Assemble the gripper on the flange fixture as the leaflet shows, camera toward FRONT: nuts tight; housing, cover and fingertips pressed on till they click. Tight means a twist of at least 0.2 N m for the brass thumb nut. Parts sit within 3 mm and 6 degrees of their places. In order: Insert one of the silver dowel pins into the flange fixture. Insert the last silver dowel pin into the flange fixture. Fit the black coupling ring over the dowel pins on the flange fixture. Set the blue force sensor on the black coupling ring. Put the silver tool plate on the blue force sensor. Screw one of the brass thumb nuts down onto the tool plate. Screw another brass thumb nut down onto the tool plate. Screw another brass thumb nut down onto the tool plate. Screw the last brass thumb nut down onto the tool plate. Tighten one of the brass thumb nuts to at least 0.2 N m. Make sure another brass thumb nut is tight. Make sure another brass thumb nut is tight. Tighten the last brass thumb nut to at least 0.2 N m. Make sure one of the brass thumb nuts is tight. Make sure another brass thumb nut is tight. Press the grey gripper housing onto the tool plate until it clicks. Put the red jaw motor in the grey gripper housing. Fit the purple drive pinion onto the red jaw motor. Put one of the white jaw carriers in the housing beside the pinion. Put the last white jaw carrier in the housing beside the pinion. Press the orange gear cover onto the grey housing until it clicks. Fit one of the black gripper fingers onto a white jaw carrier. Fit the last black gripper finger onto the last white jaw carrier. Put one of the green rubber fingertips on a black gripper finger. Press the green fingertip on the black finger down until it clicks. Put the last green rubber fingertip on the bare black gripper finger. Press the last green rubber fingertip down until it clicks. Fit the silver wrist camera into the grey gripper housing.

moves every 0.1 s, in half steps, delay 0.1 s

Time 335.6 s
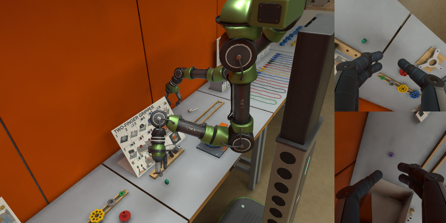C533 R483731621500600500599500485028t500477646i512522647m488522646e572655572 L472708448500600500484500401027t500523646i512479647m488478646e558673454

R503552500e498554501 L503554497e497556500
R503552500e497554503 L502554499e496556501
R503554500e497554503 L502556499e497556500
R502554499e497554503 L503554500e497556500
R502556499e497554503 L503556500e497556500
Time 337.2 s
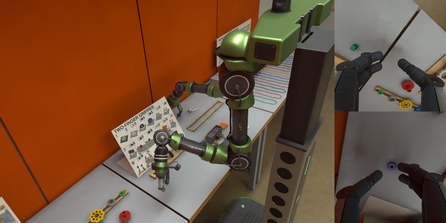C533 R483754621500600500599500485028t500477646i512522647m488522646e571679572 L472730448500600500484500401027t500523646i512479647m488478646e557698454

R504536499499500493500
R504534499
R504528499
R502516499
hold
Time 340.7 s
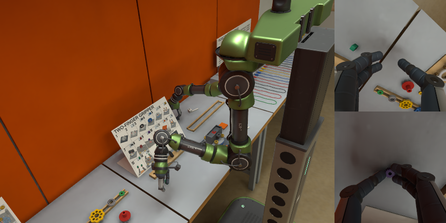C533 R484761621504600499599496485009t500484645i512509646m488510646e567675575 L472730448500600500484500401027t500523646i512479647m488478646e557698454

R516474482500494500500
R531458465500486500500
R554442436500474500500
R575434411500464500500
R590430392500454500500
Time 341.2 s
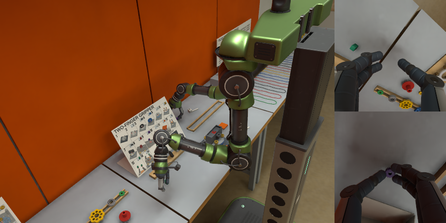C533 R490753613504600500600496496009t500484645i512509646m488510646e578685567 L472730448500600500484500401027t500523646i512479647m488478646e557698454

R598432382498450501500
R601434377498448501500
R603438376497448500500
R603440376499448498500
R604444375499446498500
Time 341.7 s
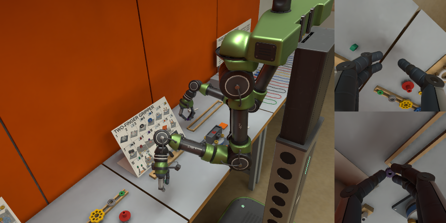C533 R509740589503600502595497530009t500484645i512509646m488510646e600695552 L472730448500600500484500401027t500523646i512479647m488478646e557698454

R604446375499446498500
R605448372499446498500
R603450373499446498500
R603456376499448498500
R595464388499452498500t500505498m500497499
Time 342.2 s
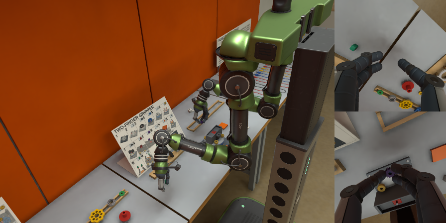C533 R530730565502600503578496562009t500484645i512509646m488510646e619698541 L472730448500600500484500401027t500523646i512479647m488478646e557698454

R585474401497458497500
R564488423497468497500
R546500445499476498500
R526506469
hold
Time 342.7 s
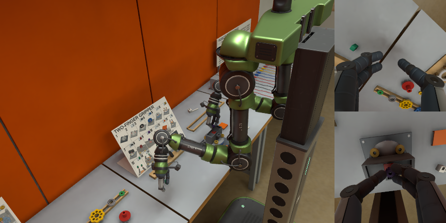C533 R542728550502600504563496578008t500485645i512510646m488510646e631697538 L472730448500600500484500401027t500523646i512479647m488478646e557698454

R506502495499498498500
hold
hold
hold
hold
R500500500500500503500
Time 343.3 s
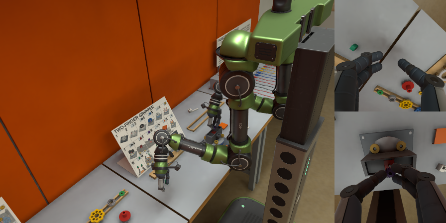C533 R542728549503600503562496578008t500485645i512510646m488510646e631697538 L472730448500600500484500401027t500523646i512479647m488478646e557698454

R501502502498500504500
R501510502
R503516500500500503500
R502520499
R502520499
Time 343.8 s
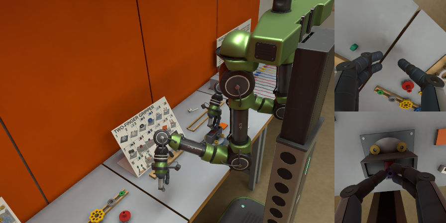C533 R542730549501600502562497578008t500485645i512510646m488510646e632697537 L472730448500600500484500401027t500523646i512479647m488478646e557698454

R502518499
R502516499
R502512499
R503510500
R503510500
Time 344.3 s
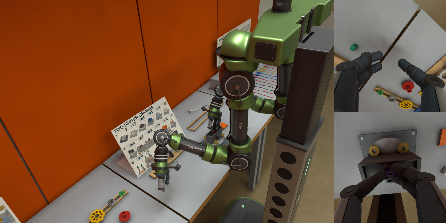C533 R542733549501600503562497578008t500485645i512510646m488510646e633697537 L472730448500600500484500401027t500523646i512479647m488478646e557698454

R503508500
R502506499
hold
hold
hold
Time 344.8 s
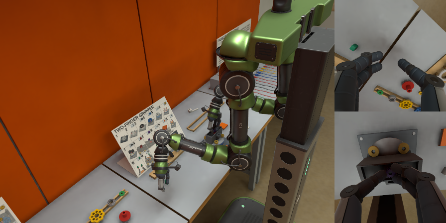C533 R542735549501600503562497578008t500485645i512510646m488510646e633697537 L472730448500600500484500401027t500523646i512479647m488478646e557698454

hold
hold
R503502500
hold
hold
Rt500503499
Rt500504499i500496499
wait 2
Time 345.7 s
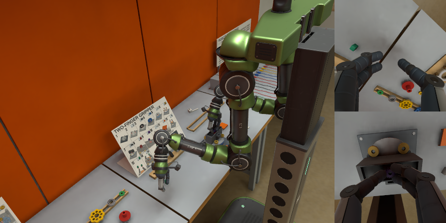C533 R542735549501600503562497578008t500484645i512509646m488510646e633697537 L472730448500600500484500401027t500523646i512479647m488478646e557698454

Rt500502499i500498499m500499499
R500500500t500500499i500501500m500501500
Rt500499500i500502500m500502500
Rt500498500i500503500m500503500
Rt500497500i500504500m500504500
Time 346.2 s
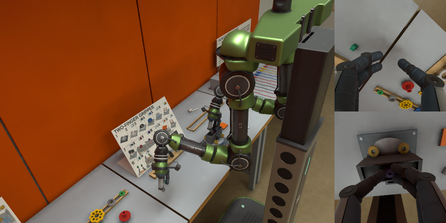C533 R542735549501600503562497578011t500483645i512510646m488511646e633697537 L472730448500600500484500401027t500523646i512479647m488478646e557698454

Rt500497500
Rt500499500i500504501
Rt500502500i500504501
R503494500i500505501
R503484500
R495474507500496503500
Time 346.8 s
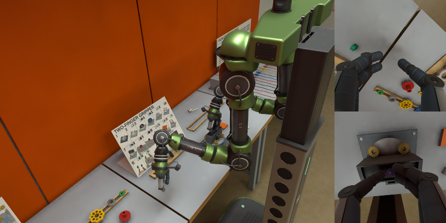C533 R542734550501600503562497578015t500482645i512514646m488514646e633697537 L472730448500600500484500401027t500523646i512479647m488478646e557698454

R478470518501486507500t500499500i500503500m500503500
R455472534503476516500
R428478551506466526500
R406484571511454532500
R390490586518442535500
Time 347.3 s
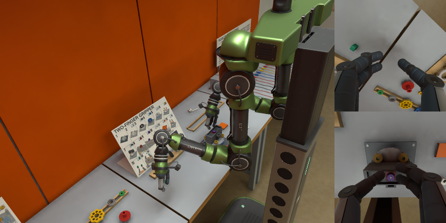C533 R534729555491600504551501586019t500482645i512518646m488517646e624698539 L472730448500600500484500401027t500523646i512479647m488478646e557698454

R383496600526430533500
R385504609538422531500
R392510615549412525500
R406516617561404518500
R424518616567398510500
